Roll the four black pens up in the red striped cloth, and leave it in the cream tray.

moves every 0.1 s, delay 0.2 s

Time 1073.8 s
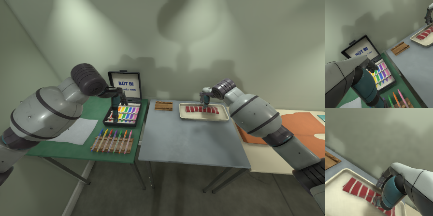C545 R569642404500600504506496600030t521533653i530583655m506583654e627607277 L443615360499599486493486401119t522514652i530371654m506370655e358602276

R500500500
hold
R500499500t500499500i500501499m500501500
R500494496499500500500t500495500i500505499m500505500
R501487492t500492500i500508500m500508500
R502478485498500500500t500489500i500511500m500510500
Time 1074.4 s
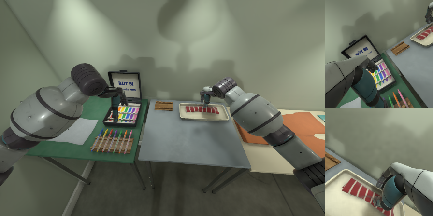C545 R569641403500600504506496600031t521532653i530584655m506584654e627607277 L443615360499599486493486401119t522514652i530371654m506370655e358602276

R504472478t500489500i500511500m500511500
R505471473497500500500t500488500i500511500m500511500e518486491
R505475470t500488500i500511500m500511500
R506478469496500500500t500488500i500511500m500511500
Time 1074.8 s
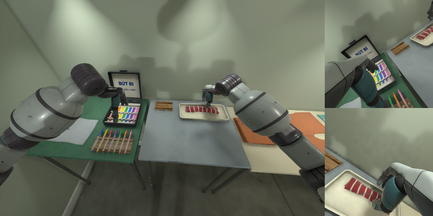C545 R571632396501600502506498600055t521521653i530596654m506596654e632603275 L443615360499599486493486401119t522514652i530371654m506370655e358602276

R506481467496501501500t500488500i500511500m500511500
R507481466496501501500t500489500i500511500m500511500
R507483464496500500500t500489500i500511500m500511500
R508484462495500500500t500489500i500511500m500511500
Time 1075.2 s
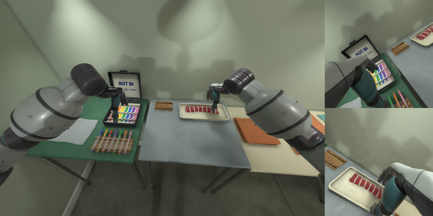C545 R573623383500600498506502600083t521506653i530610655m505610654e640599268 L443615360500599486493486401119t522514652i530371654m506370655e358602276

R508487460495501500500t500489499i500510500m500512500e520485479
R508489460496501500500t501489498i500510499m500512500
R507492462497500501500i500507499
R505496470497500501500
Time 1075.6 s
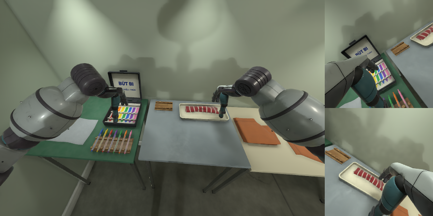C545 R576617367500600493507507600111t521492653i530624655m505624655e648594259 L443615360500599486493486401119t522514652i530371654m506370655e358602276

R504499479t500498500
R503499490498500500500
hold
R500500500
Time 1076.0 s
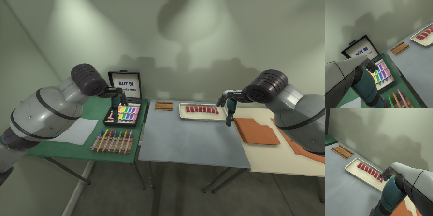C545 R578615356500600491507509599119t522486652i530630654m505630654e652591253 L443615361499599486493486401119t522514652i530371654m506370655e358602277

hold
hold
hold
hold
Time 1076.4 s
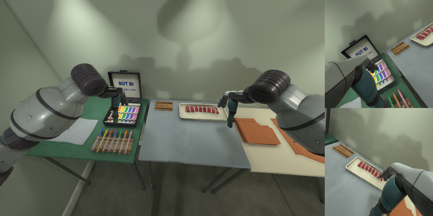C545 R578615355500600490507510599119t521486652i530630654m505630654e652590253 L443615360499599486493486401119t522514652i530371654m506370655e358602276

hold
hold
hold
hold
